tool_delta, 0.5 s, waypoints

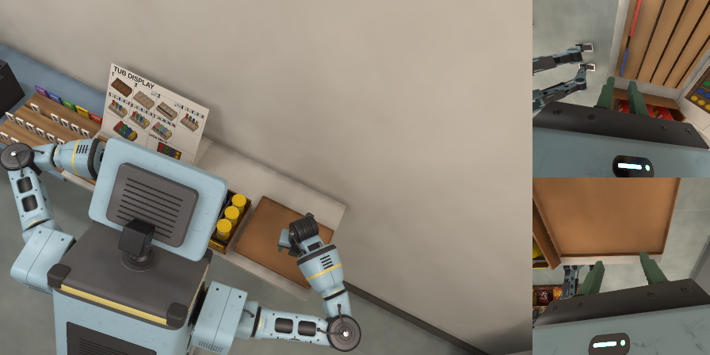R 281 1340 466, 1 100 0, 97 -1 -24, 63. L -284 1375 678, 0 100 0, 43 0 90, 24. Base. Camera 2335, 13 86 49, 99 -14 0

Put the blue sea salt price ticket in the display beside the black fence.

R500500501500500500500 L522500540500501500500 B500500500
